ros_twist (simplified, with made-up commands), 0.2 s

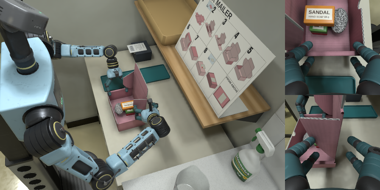R 481 -3 932, 0 85 -53, 100 0 0, 62, tips 18 -41 131, 19 37 131, -19 37 131, -19 -37 131. L 397 195 867, 1 -57 -82, -100 0 -1, 78, tips 18 48 131, 19 -47 131, -19 -48 131, -19 48 131. Base. Camera 201 -649 1906, 24 58 -78, 95 -32 6

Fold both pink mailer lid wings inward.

right_twist: {linear: {x: -0.004, y: 0.015, z: 0.008}, angular: {x: 0.00, y: 0.00, z: 0.00}}
right_gripper: {position: 0.038}
right_thumb: {thumb_x: 0.000, thumb_y: 0.044, thumb_z: 0.000}
right_index: {index_x: 0.000, index_y: -0.030, index_z: 0.000}
right_middle: {middle_x: 0.000, middle_y: -0.030, middle_z: 0.000}
right_ring: {ring_x: 0.000, ring_y: 0.030, ring_z: 0.000}
left_twist: {linear: {x: 0.000, y: 0.000, z: 0.000}, angular: {x: 0.00, y: 0.00, z: 0.00}}
left_gripper: {position: 0.079}
left_thumb: {thumb_x: 0.000, thumb_y: 0.000, thumb_z: 0.000}
left_index: {index_x: 0.000, index_y: 0.000, index_z: 0.000}
left_middle: {middle_x: 0.000, middle_y: 0.000, middle_z: 0.000}
left_ring: {ring_x: 0.000, ring_y: 0.000, ring_z: 0.000}
cmd_vel: {linear: {x: 0.000, y: 0.000}, angular: {z: 0.00}}
